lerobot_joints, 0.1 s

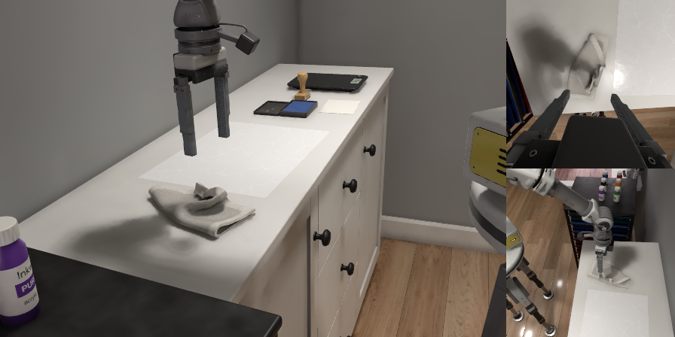R joints -34 48 14 89 -15 46 19, 417 375 929, 0 -1 -100, 58 -81 1, 80. Torso joints 354. Camera -356 617 1207, 86 -35 -38, -40 -92 -4
{"j1.pos": -33.9, "j2.pos": 47.5, "j3.pos": 14.1, "j4.pos": 89.0, "j5.pos": -14.9, "j6.pos": 45.7, "j7.pos": 18.7, "grip.pos": 100, "t1.pos": 354.4}

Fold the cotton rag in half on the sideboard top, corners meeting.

{"j1.pos": -33.0, "j2.pos": 49.8, "j3.pos": 14.0, "j4.pos": 86.8, "j5.pos": -14.6, "j6.pos": 45.6, "j7.pos": 18.1, "grip.pos": 62, "t1.pos": 354.3}
